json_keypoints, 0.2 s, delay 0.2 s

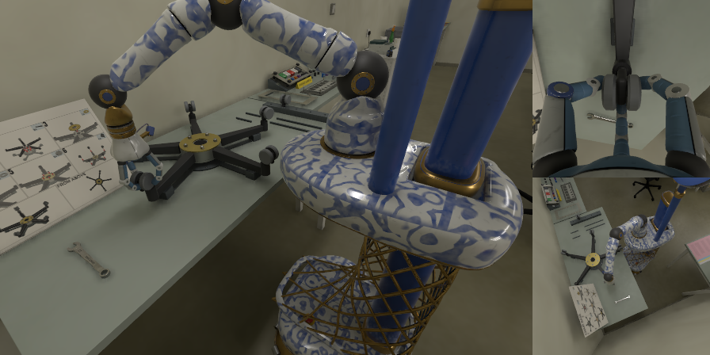R 510 354 882, 2 -2 -100, -98 18 -3, 38, tips 0 -31 144, 26 18 145, -16 10 142. Base. Camera -131 635 1296, 49 -66 -56, -82 -58 -3
{"arm": {"points": [507.1, 355.9, 1002.4, 538.3, 348.9, 883.2, 481.3, 359.2, 881.7], "thumb": [0.0, -30.6, 144.4], "index": [25.6, 17.5, 144.6], "middle": [-16.3, 10.3, 141.7]}, "base": [0.0, 0.0, 0.000]}

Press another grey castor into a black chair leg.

{"arm": {"points": [507.4, 355.9, 1004.7, 530.1, 350.4, 885.0, 487.4, 358.2, 884.4], "thumb": [0.0, 6.2, 124.0], "index": [-17.2, -9.8, 111.0], "middle": [18.9, -11.4, 111.0]}, "base": [0.1, 0.0, 0.000]}
